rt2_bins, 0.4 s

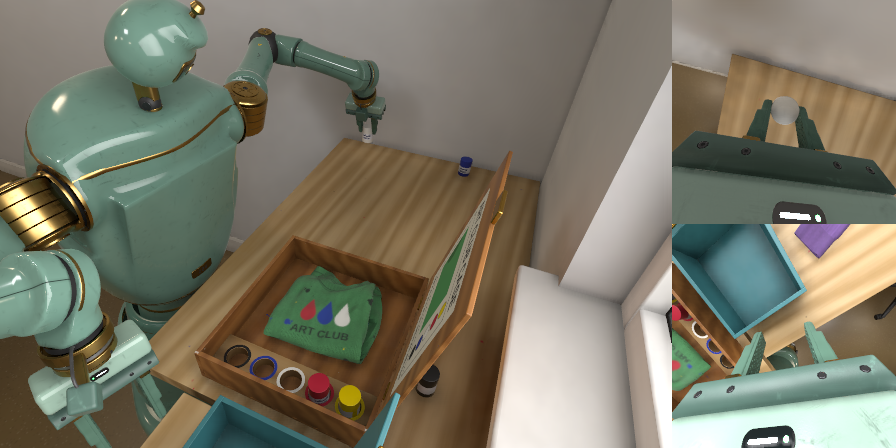R 447 -345 163, 23 -5 -97, -22 -97 0, 55. L 235 657 91, -6 38 -92, 99 17 0, 33. Base. Camera 778 -419 672, -40 67 -63, 85 53 1

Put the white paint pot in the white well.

0 128 128 128 128 128 128 126 149 112 140 128 128 90 255 128 128 128
